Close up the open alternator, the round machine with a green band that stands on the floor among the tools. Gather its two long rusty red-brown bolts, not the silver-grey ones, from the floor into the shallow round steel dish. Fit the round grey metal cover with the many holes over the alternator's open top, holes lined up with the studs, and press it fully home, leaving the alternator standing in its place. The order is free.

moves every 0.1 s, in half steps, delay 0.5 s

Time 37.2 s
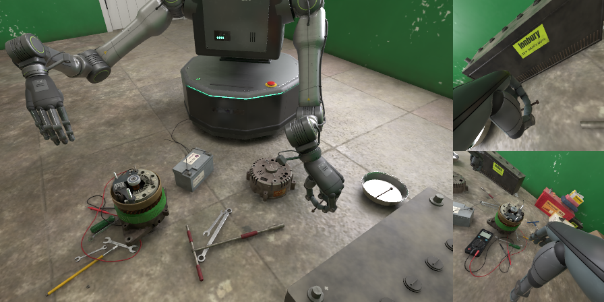C538 R370616437501600500550500413114t518487647i525624648m505625649r485625645l467623622e362602530 L570668394500600499435501576000t521453627i523437629m508447577r488450569l474451562e583647488

L581498537
L581498537500506500500
L579498538500506500500
L579498538500506500500
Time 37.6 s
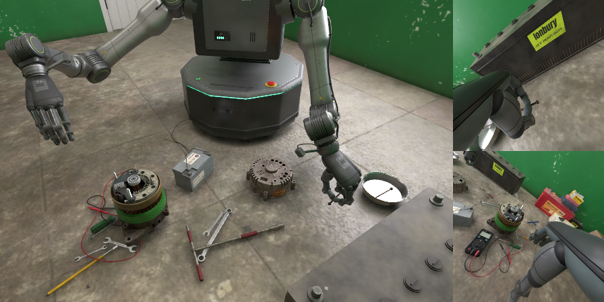C538 R370616437501600500550500413114t518487647i525624648m505625649r485625645l467623622e362602530 L584667401500600499438501579000t521453627i523437629m508447577r488450569l474451562e599647494

L577498536
L575498537500504500500
L573498537500504500500
L573498537501506502500
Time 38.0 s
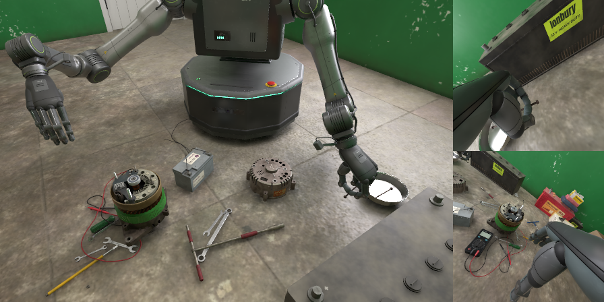C538 R370616437501600500550500413114t518487647i525624648m505625649r485625645l467623622e362602530 L599667407501600500442500581000t521453627i523437629m508447577r488450569l474451562e618644501

L572500536
L575506537500504500500
L573522537
L570538536500504500500
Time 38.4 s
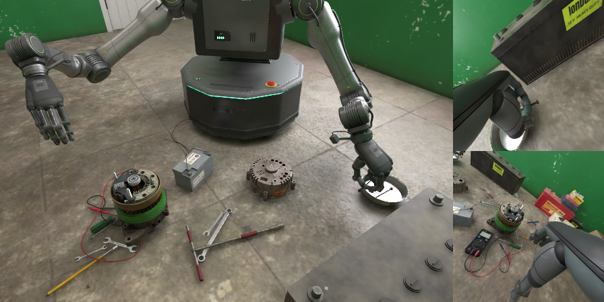C538 R370616437501600500550500413114t518487647i525624648m505625649r485625645l467623622e362602530 L612667413501600500444500583000t521453627i523437629m508447577r488450569l474451562e635637509

L550548526
L530548514
L510546505
L503542503
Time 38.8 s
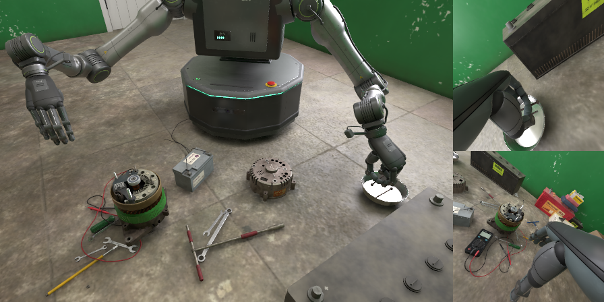C538 R370616437501600500550500413114t518487647i525624648m505625649r485625645l467623622e362602530 L626669420501600500446500584000t521453627i523437629m508447577r488450569l474451562e650628518

L501536502
L500528500
L500516500
hold
